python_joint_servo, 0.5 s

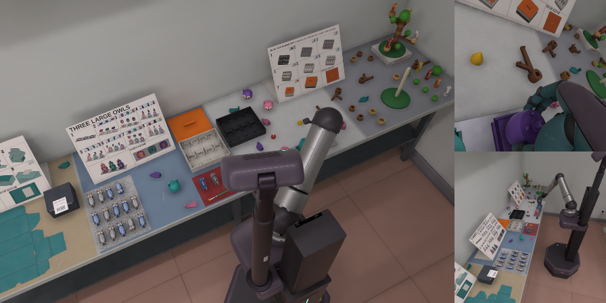R joints 57 56 7 85 0 3 -12, 456 -481 64, -3 -2 -100, 72 -69 0, 44, tips 16 16 124, 24 74 125, 5 76 125, -10 43 56, -22 42 51. Torso joints 680. Base. Camera -399 366 1526, 54 -22 -81, -43 -90 -5
arm.servo_j([1.003, 0.972, 0.116, 1.481, -0.002, 0.054, -0.211])
arm.gripper.move(0.044)
arm.move_thumb(0.016, 0.016, 0.124)
arm.move_index(0.024, 0.074, 0.125)
arm.move_middle(0.005, 0.076, 0.125)
arm.move_ring(-0.010, 0.043, 0.056)
arm.move_little(-0.022, 0.042, 0.051)
torso.move(0.680)
base.move(0.000, 0.000, 0.000)

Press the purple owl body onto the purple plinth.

arm.servo_j([1.006, 0.969, 0.117, 1.485, -0.003, 0.057, -0.211])
arm.gripper.move(0.055)
arm.move_thumb(0.016, 0.008, 0.124)
arm.move_index(0.024, 0.083, 0.125)
arm.move_middle(0.005, 0.084, 0.125)
arm.move_ring(-0.010, 0.043, 0.057)
